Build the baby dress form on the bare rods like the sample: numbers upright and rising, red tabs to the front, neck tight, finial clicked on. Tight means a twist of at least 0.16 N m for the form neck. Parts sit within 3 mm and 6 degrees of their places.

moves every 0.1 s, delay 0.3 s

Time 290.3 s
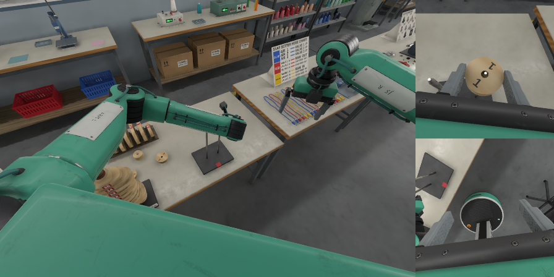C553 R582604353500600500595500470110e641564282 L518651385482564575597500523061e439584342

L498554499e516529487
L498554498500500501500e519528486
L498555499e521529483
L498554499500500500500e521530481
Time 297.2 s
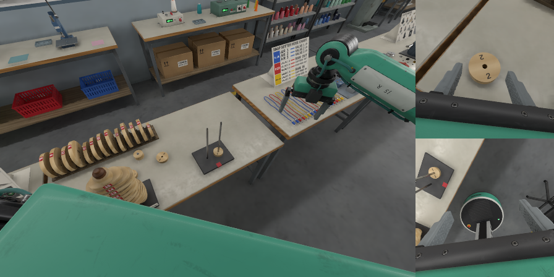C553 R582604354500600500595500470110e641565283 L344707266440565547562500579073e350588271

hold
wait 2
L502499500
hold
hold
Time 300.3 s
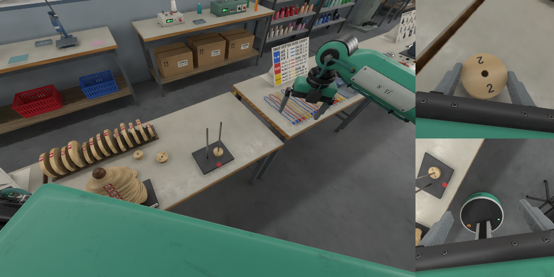C553 R582604354500600500595500470110e641565283 L339715273439565546561501579073e353593273

L551480495489500497500
L553482496488500497500
L555482496488501496500e502498507
L555482498488501496500e503500511
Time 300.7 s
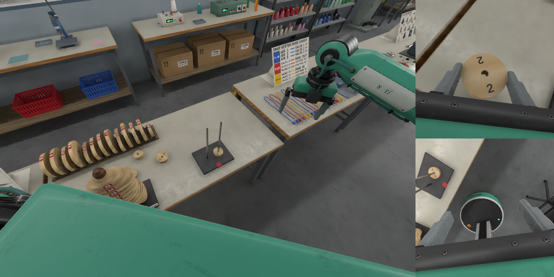C553 R582604354500600500595500470110e641565283 L353705271442571539562507578073e349583273

L555482499488502496500e506506511
L554483500489502497500e506510510
L554482502490502497500
L553482504490502496500
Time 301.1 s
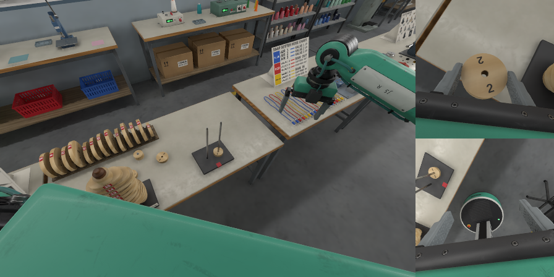C553 R582604354500600500595500470110e641565283 L376697271446580527563517575073e349581275

L553481506490503496500
L554481508491504497500
L552481511492504497500
L551481514493504496500e523521527
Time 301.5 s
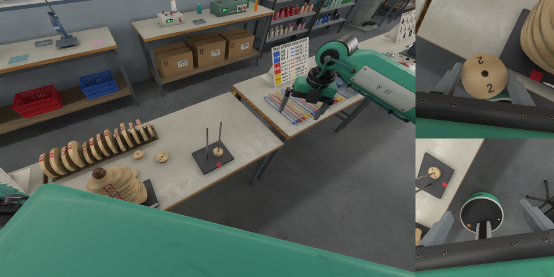C553 R582604354500600500595500470110e641565282 L398690272451586515567526570073e352586280

L551481517493505496500
L549481521495507496500
L547481525497508496500
L544482531498508496500
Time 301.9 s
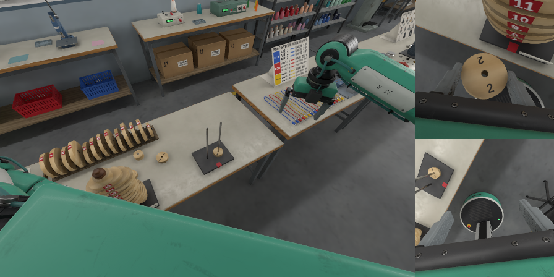C553 R582604354500600500595500470110e641565282 L420681276457590507573530562073e360595289

L541482536500509496500
L536483541503510496500
L532484545505511496500
L529484547506511496500
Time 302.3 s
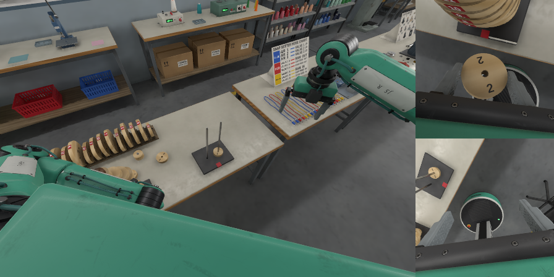C553 R582604354500600500595500470110e641565282 L440673287463593506581529551073e371602301

L529484548508511496500e517489523
L532484547509510496500e520490524
L534484546509509497500
L536483543510508498500
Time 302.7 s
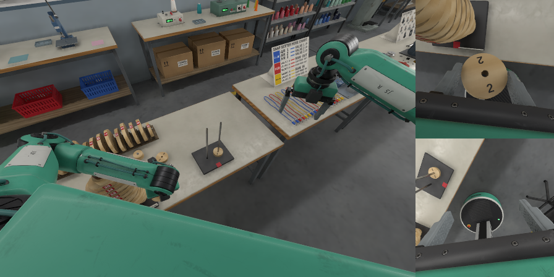C553 R582604354500600500595500470110e641565282 L454666306469594516589522539073e380601311

L538482541511507498500
L540482539511506498500
L541482537511505498500
L543481535512504499500
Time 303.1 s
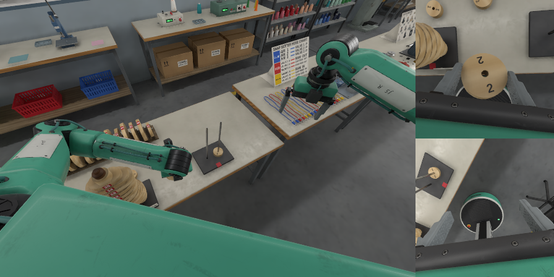C553 R582604354500600500595500470110e641564282 L468660326476592532595514529073e389597321

L545481533512503499500
L545481531512502500500
L545481530513502500500
L546481528513501500500
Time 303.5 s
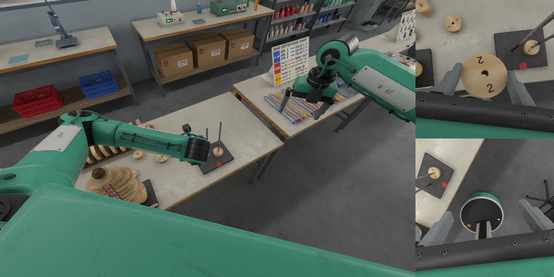C553 R582604354500600500595500470110e641564282 L486652342481586548597508524073e404596330

L545481525513501500500
L541483521512501500500
L535485518510500499500
L527488513508500499500
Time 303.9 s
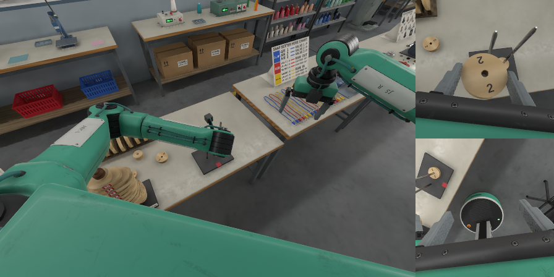C553 R582604354500600500595500470110e641564282 L505644356482576563597504523073e423595336

L518491508505500500500
L508495504503500500500
hold
hold
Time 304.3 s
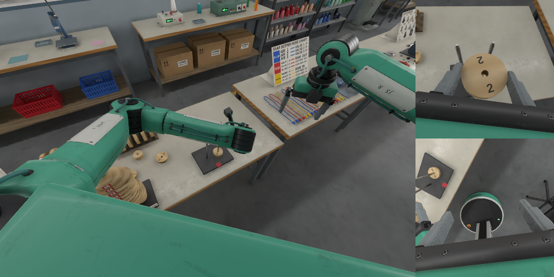C553 R582604353500600500595500470110e640564282 L521638364482566573597501523073e438592339

hold
hold
hold
hold
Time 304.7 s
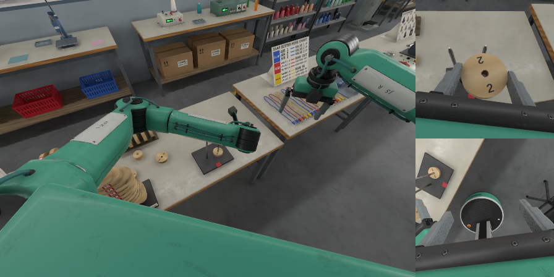C553 R582604353500600500595500470110e641564282 L523637365482564575597500523073e441592339

L498499498
hold
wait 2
L496499508
L494499518
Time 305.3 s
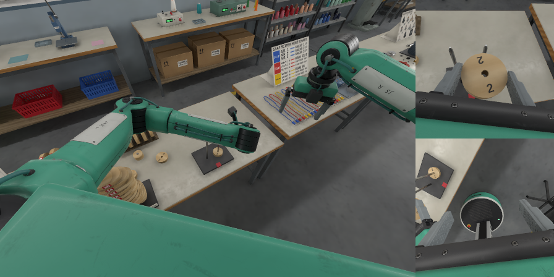C553 R582604353500600500595500470110e641564282 L523637365482564575597500523073e441592339

L491499529
L489500536
L489501535e491491503
L491504529e494493502
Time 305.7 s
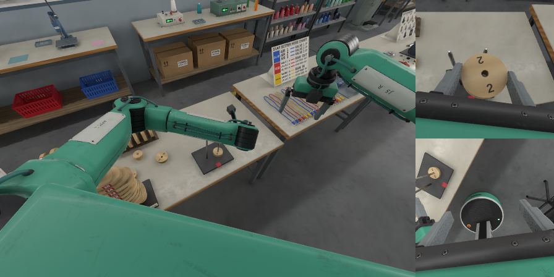C553 R582604353500600500595501470110e640564282 L522638368482564575597500523073e440591340

L494509518
L497514508
L498518501
L499520499
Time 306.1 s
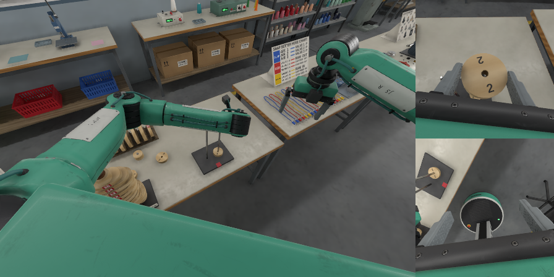C553 R582604353500600500595500470110e641564282 L519639383482564574597500523073e436588340

L499523499
L499529499
L498537499
L498545498
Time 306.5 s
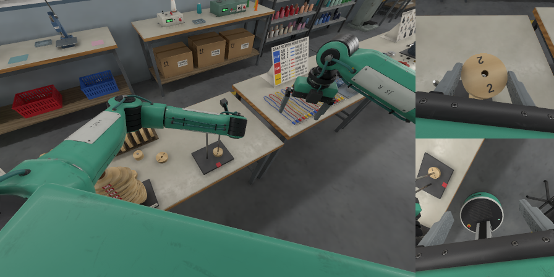C553 R582604353500600500595500470110e641564282 L518646385482564575597500523073e436591339

L498551498
L498554499
L498555499
L498554498e518523486
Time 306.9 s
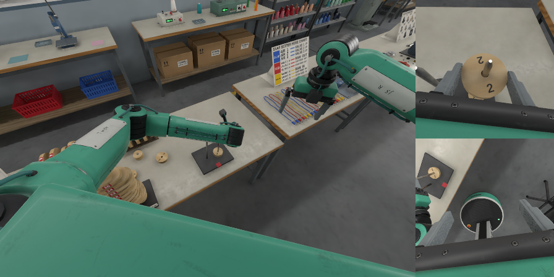C553 R582604353500600500595500470110e641564282 L518662385482564575597500523073e438599336

L498554498
L498553499
L498546499
L498540498
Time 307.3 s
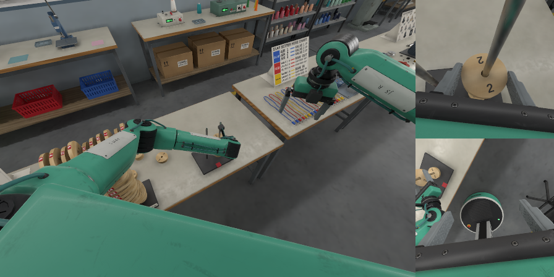C553 R582604353500600500595500470110e641564282 L518685385482564575597500523073e444609331

L498529499
L497519499
L498509499500500500500
L498503499
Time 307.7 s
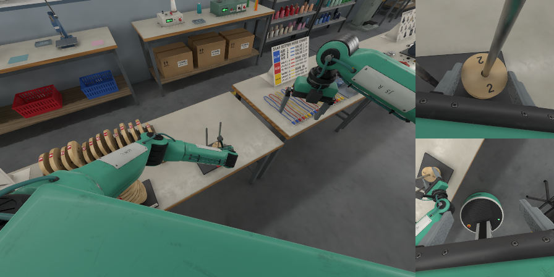C553 R582604353500600500595500470110e640564282 L518706385482564575597500523073e452619323

hold
hold
L498498499500500500514
L498498499500500500512
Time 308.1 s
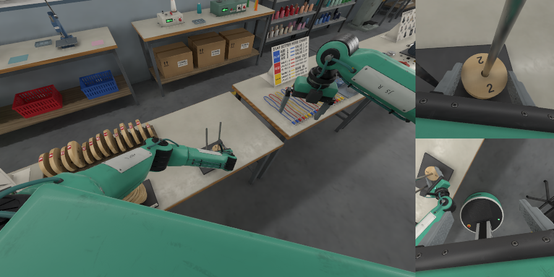C553 R582604353500600500595500470110e640564282 L518711385483564575597499523073e455621320

hold
hold
L499498498
L501497490
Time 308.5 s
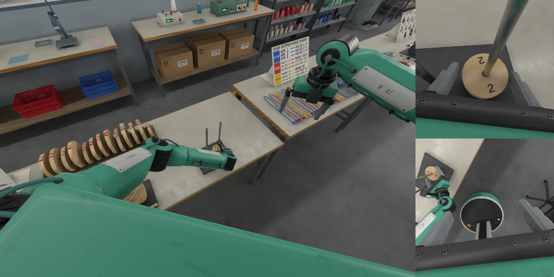C553 R582604353500600500595500470110e641564282 L518711385483564575597499523085e455621321

L503494482
L504492475
L503490473e496498502
L497485474499501500500
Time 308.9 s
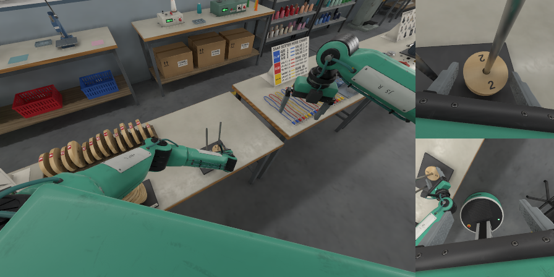C553 R582604353500600500595500470110e640564282 L518711382483564575597500523085e454621321

L489478479497503500500
L477471483495504499500
L469464486494505498500
L464460489494506498500
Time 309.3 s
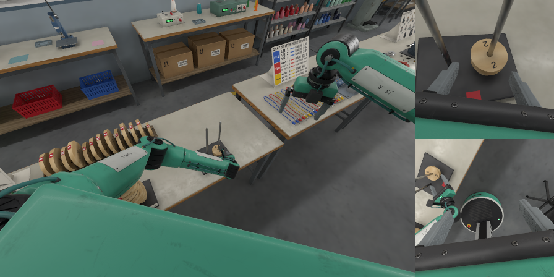C553 R582604354499600500595501470110e640565282 L518706372484565574598500522085e450621322

L462459490494507499500
L461460492495508499500
L459460494495508498500
L457462496495509498500e442462499
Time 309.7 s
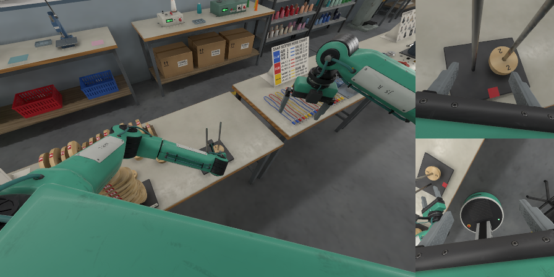C553 R582604353500600500595500470110e641565282 L506691366491571570599499513085e429612328

L456464498496510498500e442460494
L454467500496511497500
L453470503497512497500
L451474507499514497500
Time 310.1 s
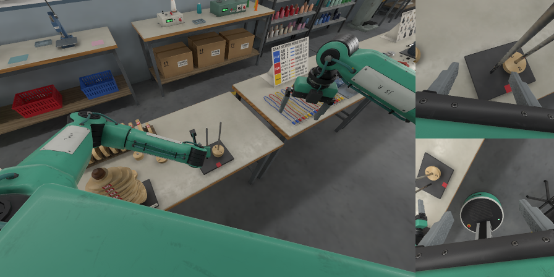C553 R582604354500600500595500470110e641565282 L489675364502576565600497500085e405598329

L451479511500515497500
L451487516502516497500
L452494519504517496500
L451502521505518496500
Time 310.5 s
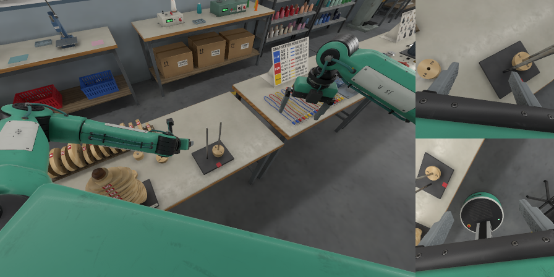C553 R582604354500600500595500470110e641565282 L469663366517577561598493481085e379582320

L452509518505518496500
L452515511505518496500
L452519502505518497500
L453523493505517498500
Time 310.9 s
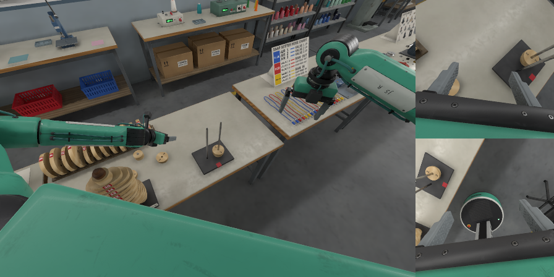C553 R582604354500600500595500470110e641565282 L449662375536573558590490457085e362571305

L454526486504516499500
L455528481503515499500
L457528479503514500500
L459529475503513500500
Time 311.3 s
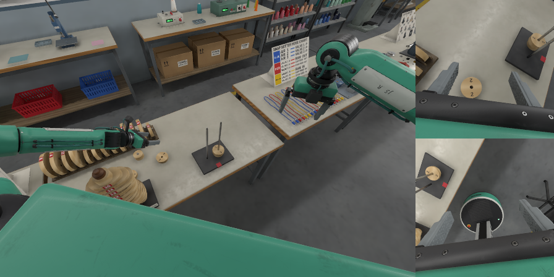C553 R582604354500600500595500470110e641565282 L428671375553567552575490435085e355570295

L462529474503512500500
L461530472503512501500
L463529471503512501500
L464530469502511501500
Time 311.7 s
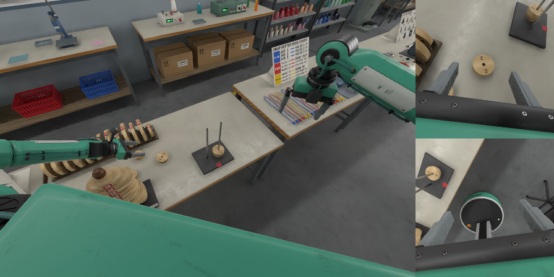C553 R582604354500600500595500470110e641565282 L410684366563564543561493421085e353575288

L465529469502510501500
L469527472502509502500
L473523475501508502500
L480517481501506501500
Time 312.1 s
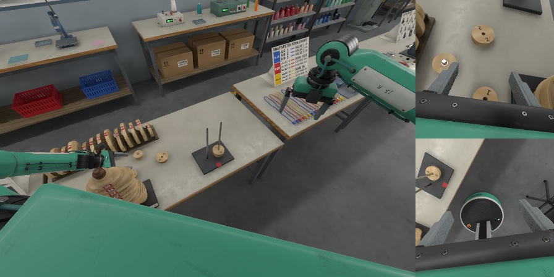C553 R582604354500600500595500470110e641565282 L394697354569564534547497412085e354581286

L487511486501504501500e505510503
L494506492e504505504
hold
hold
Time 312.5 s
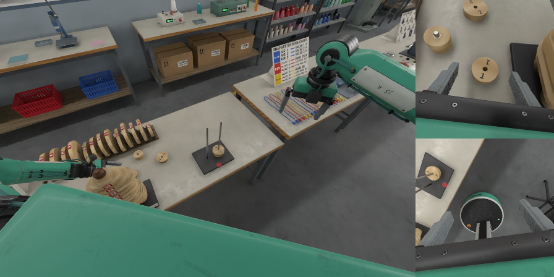C553 R582604354500600500595500470110e641565282 L383707345572564528537500407085e356589285

hold
hold
hold
L502498499
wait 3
